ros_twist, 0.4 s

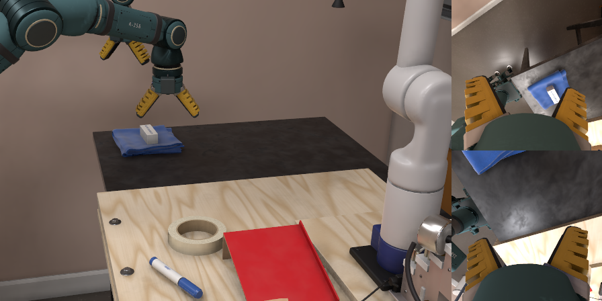R 629 -10 139, 0 0 -100, 99 -17 0, 87. L 580 398 172, 0 0 -100, 82 -57 -1, 87. Camera 366 -1428 629, 26 89 -37, 96 -27 3

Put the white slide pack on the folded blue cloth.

finished: true
